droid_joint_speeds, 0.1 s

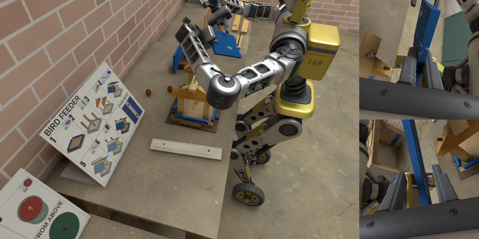R joints 62 46 -50 109 -47 79 -13, 337 -58 286, -42 80 -42, 78 7 -62, 40. L joints 93 61 -83 112 -30 67 -21, 344 89 312, -30 -83 -47, -77 -8 63, 10. Torso joints 380. Base. Camera 135 1004 794, 26 -64 -72, -93 -37 0

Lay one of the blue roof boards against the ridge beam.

[0.20, -0.05, 0.09, -0.59, 0.15, 0.39, -0.11, 0.64, -0.17, 0.19, -0.02, -0.23, 0.23, 0.18, 0.02, 1.00, -0.001, 0.000, 0.000, 0.00]
